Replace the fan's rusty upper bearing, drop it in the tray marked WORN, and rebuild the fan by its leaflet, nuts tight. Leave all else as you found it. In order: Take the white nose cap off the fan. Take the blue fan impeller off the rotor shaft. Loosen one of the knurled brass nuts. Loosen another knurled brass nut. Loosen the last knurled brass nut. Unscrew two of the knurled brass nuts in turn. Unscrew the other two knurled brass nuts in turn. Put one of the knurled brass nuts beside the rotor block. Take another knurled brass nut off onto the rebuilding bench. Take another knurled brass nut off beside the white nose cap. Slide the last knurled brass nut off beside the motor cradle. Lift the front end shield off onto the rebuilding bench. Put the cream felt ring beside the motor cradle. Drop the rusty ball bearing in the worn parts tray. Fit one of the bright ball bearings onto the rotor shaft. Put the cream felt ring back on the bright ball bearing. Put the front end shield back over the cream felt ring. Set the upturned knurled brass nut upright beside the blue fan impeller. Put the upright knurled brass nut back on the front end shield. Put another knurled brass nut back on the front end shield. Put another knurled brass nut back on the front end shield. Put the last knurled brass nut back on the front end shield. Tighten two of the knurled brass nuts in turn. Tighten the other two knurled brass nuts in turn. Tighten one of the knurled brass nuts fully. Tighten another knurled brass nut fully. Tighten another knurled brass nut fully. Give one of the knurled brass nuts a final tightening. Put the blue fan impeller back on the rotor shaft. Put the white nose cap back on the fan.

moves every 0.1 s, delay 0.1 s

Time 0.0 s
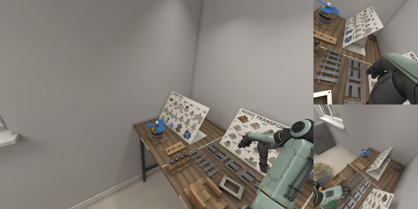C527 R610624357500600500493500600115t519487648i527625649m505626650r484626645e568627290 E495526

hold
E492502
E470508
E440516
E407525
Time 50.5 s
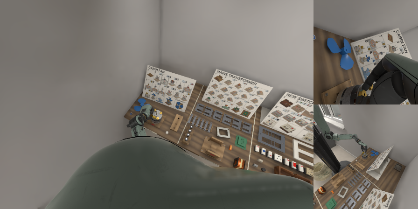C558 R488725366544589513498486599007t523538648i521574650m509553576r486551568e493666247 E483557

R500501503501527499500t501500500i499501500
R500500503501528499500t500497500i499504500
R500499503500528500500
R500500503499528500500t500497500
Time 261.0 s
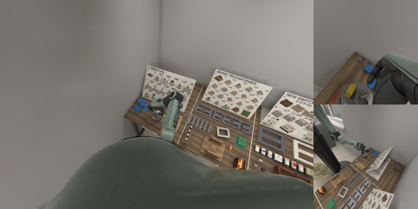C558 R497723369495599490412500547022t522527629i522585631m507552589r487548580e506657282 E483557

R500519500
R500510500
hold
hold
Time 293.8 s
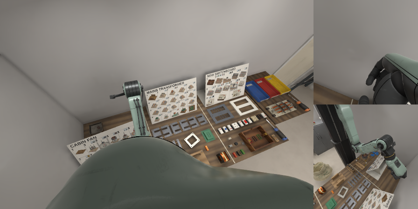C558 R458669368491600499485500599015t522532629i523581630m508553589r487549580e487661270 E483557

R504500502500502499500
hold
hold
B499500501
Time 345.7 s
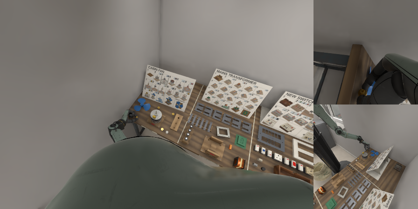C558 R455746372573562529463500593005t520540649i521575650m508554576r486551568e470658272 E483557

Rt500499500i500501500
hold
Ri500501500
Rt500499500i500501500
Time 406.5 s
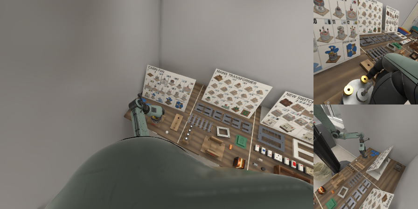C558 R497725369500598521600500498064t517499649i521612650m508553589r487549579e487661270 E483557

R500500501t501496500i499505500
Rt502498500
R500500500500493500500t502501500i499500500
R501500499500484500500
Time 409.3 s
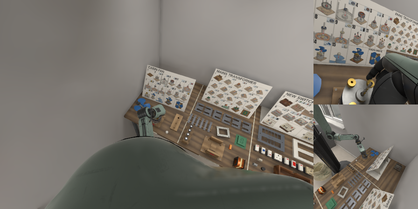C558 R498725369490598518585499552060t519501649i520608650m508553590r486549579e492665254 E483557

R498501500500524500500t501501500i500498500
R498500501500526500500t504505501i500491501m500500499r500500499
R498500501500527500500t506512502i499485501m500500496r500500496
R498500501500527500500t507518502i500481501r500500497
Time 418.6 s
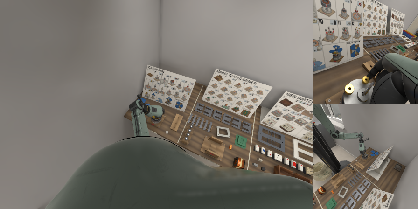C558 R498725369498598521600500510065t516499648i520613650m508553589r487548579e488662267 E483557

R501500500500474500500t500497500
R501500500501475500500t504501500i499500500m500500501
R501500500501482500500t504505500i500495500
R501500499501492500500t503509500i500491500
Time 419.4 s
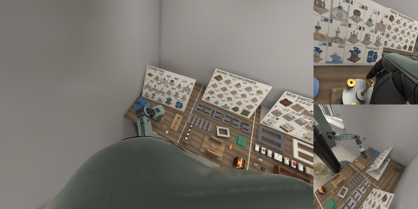C558 R498725369492598519590499543060t516503648i520610650m508553590r487548579e491665257 E483557

R498500501500527500500t508513502i500485501m500499496r500500497
R498500502500527500500t509518502i500481501
R499500502499520500500t503509501i500492501m500500499r500500499
Rt495499499i501504500m500501503r500500502
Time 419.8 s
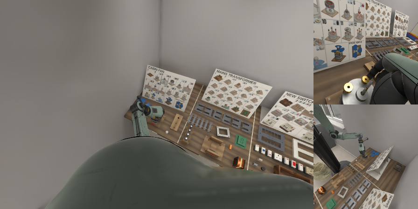C558 R498725369499598522600500506059t519502649i519608650m508552586r487548577e488662268 E483557

R500500501499495500500t492495498
R501499500500483500500t494495499i501505500
R502499498500477500500t497497500i501503500
R502500498500474500500t498498500
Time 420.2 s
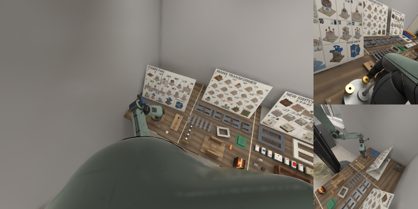C558 R498725369499598520600499510064t516500648i520612650m508553589r487548579e488662267 E483557

R502500499501473500500t499496500i501505500
R502500500501474500500t503498501i499501500r500500501
R501500500501482500500t505507501i499494500
R500500500501492501500t505510501i499488500
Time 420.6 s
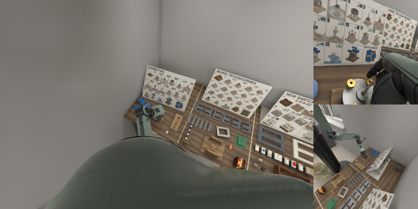C558 R498725369491598518588499547071t515496648i521617650m508553589r487548579e492665256 E483557

R500500500500505501500t502512500i499494500
R499500499500517500500t501504500i500495500r500500499
R498500500500524499500t502508501i500490501m500499497r500500497
R498500501500526500500t505513501i500482501m500500496r500500496
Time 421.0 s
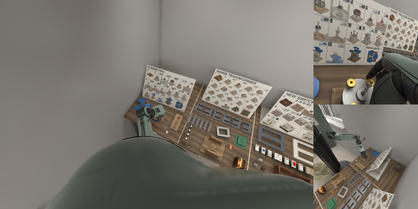C558 R498725369491598519590500543059t516504648i520610650m508553589r487548580e491665256 E483557

R498500501500526500500t508516501m500500496
R498500502500527500500t509517501i500482500m500500497r500500497
R498500503500520500500t504508501i501493500m500499500r500500499
R500500504t497499500i502506500m500500502r500500502
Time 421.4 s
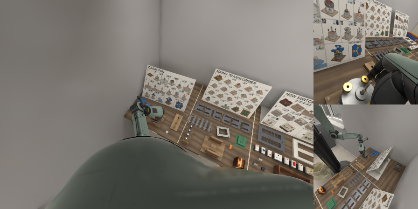C558 R498725369499598521600500506058t517502648i519605650m508553585r487548575e488662268 E483557

R502500503499495499500t495495499i502509500
R502499502500483500500t496495499i502508500r500500502
R502499500500477500500t498497500i501503500
R502499498500475500500t498498500i500502500
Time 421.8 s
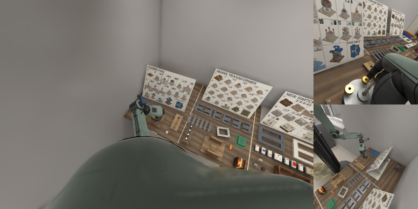C558 R498725369498598521599500510064t515500648i520612650m508553587r487548577e488662266 E483557

R501500499500474500500t499496500i500505500
R501500500501474500500t504499500i499501500m500500503r500500503
R501500500501481500500t505505501i499494500
Rt505510501i499488500r500500502
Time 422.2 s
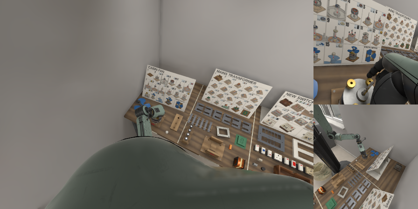C558 R498725369491598518588500547070t515496648i520617650m508553587r487548578e492665256 E483557

R500500500501505500500i500493500
R499501499500517500500i500497501m500500499r500500499
R498501500500523500500t502509501i500492501m500500496r500500497
R498500501500526500500t504515501i500484501r500500496
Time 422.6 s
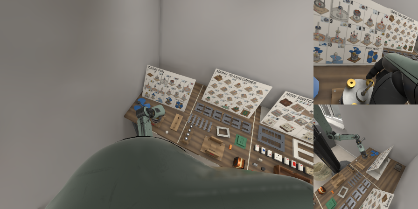C558 R498725369492598519590499543060t517502648i520610650m508553590r487548580e491665257 E483557

R499500501500527500500t507516501m500500496
R498500502500527500500t509516501i500484501m500500497r500500497
R498500503500520500500t504508501i500494501m500500499r500500499
Rt498499500i502504500m500500502r500500502
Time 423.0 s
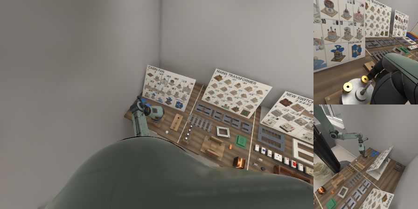C558 R498725369499598522600500506059t516502648i519607650m508553585r487548576e488662268 E483557

R501500502t494495499i502506499
Ri502505499r500500502
Rt498497500i501503500
Rt499497500i500503500
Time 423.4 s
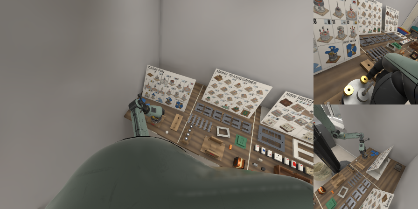C558 R497725369501598521600500498062t515501648i521611650m508553586r487548577e487661270 E483557

Rt500496500i500504500
Rt502497500i499503500m500500501r500500501
R500500500499498500500t504498500i499503500m500500502r500500502
R501500500500489500500t504499500i499501500m500500502
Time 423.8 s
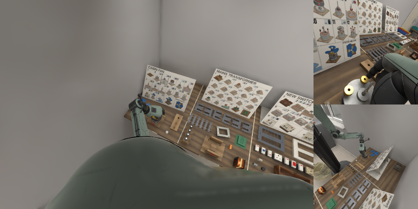C558 R498725369501598521600500498069t514497648i521616650m508553587r487548578e487661270 E483557

R502500499500479500500t503499500m500500502
R503500498500475500500
R502499499501474500500t501500500
R501500499501474500500
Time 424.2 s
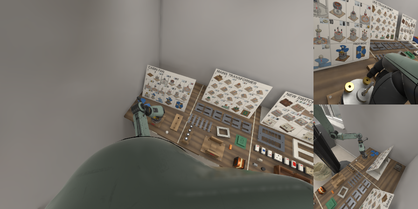C558 R498725369495598520597500524070t518495648i520617650m508553589r487548579e490664262 E483557

R501500500501476500500t501503500i500498500
R501500500501486500500t501506500i500494500
R500500500500498500500t501509500i500491500
R499501499500510500500i500490500
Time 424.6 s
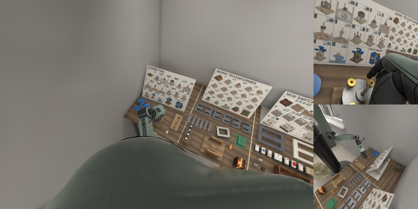C558 R498725369489598518584499554066t519498648i520614650m508553589r487548579e492665254 E483557

R498500500500520500500t500506500i500495500
R498500501500525500500t501504501i499497501
R498500501500526500500t504510502i499492501m500500498r500500499
R498500501500527500500t509516502i500486501m500500496r500500496
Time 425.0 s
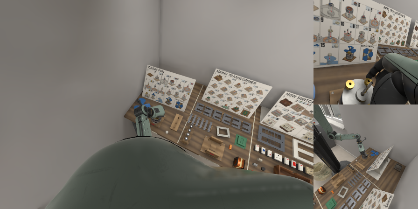C558 R498725369494598520595500532062t514501648i520611650m508553589r487548579e490664260 E483557

R499500502500525500500t507515501i500487500m500500497r500500497
R500500503500515500500t501505500i500497500m500500501r500500501
R501500502499504500500t495498499i501504500m500500503
R501499500499490500500t494495499i501505500
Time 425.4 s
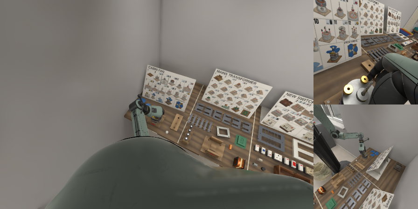C558 R498725369500598522600500500057t520504649i519607650m508553586r487548577e487662269 E483557

R502499499500480500500i501505500
R502500498500475500500t497498500
R502500499500474500500t497497500i500504500
R502500499500474500500t500495500i500505500
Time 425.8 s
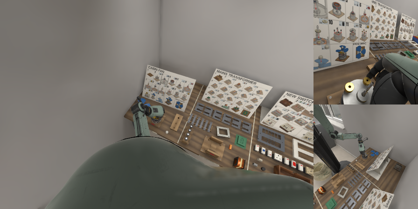C558 R498725369495598520597500524066t515498648i520613650m508553589r487548579e490664263 E483557

R501500500501476500500t505504501i500498500m500500501r500500501
R501500500501485500500t506510501i500492500
R500500500501497500500t504514501i500488500
R499500500501510500500t502503500i500498500
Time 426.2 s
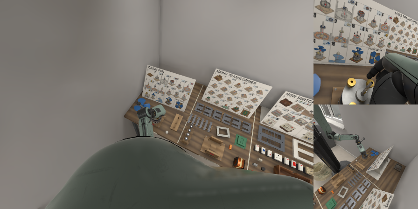C558 R498725369490598517585500553064t518499649i520612650m508553590r487548580e492665254 E483557

R498500500500520500500t501506501i500495501m500500498r500500498
R498500500500525500500t503511501i500489501m500499496r500500496
R498500501500526500500t506516501i500484501
R498500502500527500500t509517501m500500496r500500496
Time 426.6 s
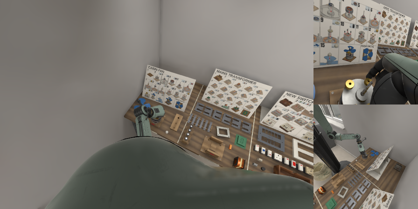C558 R498725369494598520595499532061t514502648i520610650m508553588r487548578e490664259 E483557

R498500504500525500500t508513501i500488500m500500498r500500498
R499500505500516500500t503504501i501499500m500500501r500500501
R501501504499504500500t496497500i501508500
R503501501499490500500t496495500i501509500m500500502
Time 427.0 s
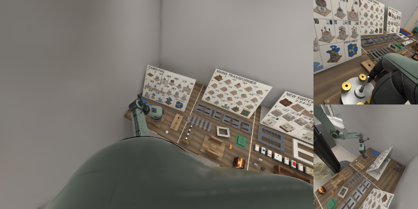C558 R498725369500598522600500500052t517506649i519602650m508552585r487548575e487662270 E483557

R503500500500480500500i501506500
R502499499500475500500t499499500i501503500
R502499499500474500500t498498500i501504500
R502500500501474500500t498497500i501504500
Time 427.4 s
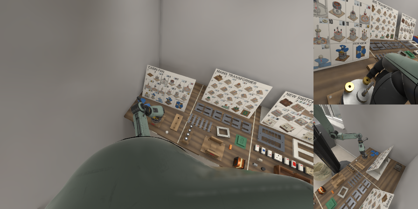C558 R498725369495598520597500524065t514498649i520613650m508552587r487548577e489664263 E483557

R501500500501476500500t506500500i499500500m500500503r500500503
R501500500501485500500t506505500i499494500
R500500500501497500500t506509500i499490500
R499501499500510500500t502510500i500490500
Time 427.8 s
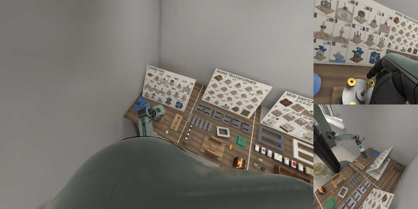C558 R498725369489598517584500554065t517499649i520613650m508552589r487548579e492665254 E483557

R498500500500521500500t501504500i500498500m500500499
R498500500500525500500t502507501i500493501m500500497r500500497
R498500501500526500500t506514501i499486501m500500496r500500496
R499500502500527500500t509515502i500484501m500500496
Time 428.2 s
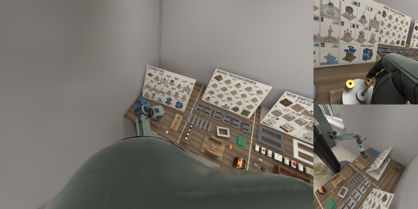C558 R498725369494598520595500532061t514502648i520611650m508552588r487548579e490664259 E483557

R499500503500525500500t508512502i500489501
R499500504500515500500t502504501i501499500m500500501r500500501
R500500504499504499500t496498499i501507499m500500503r500500502
R502500502499491500500t495496499i501508500
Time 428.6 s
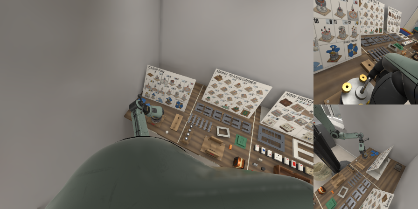C558 R498725369500598521600500500055t518504649i519604651m508552585r487548576e487662269 E483557

R503499501500480500500t498497499m500500501
R503499498500475500500t499498500i501502500
R502500498500474500500t498498500i500503500
R502500499501474500500t498497500i500504500
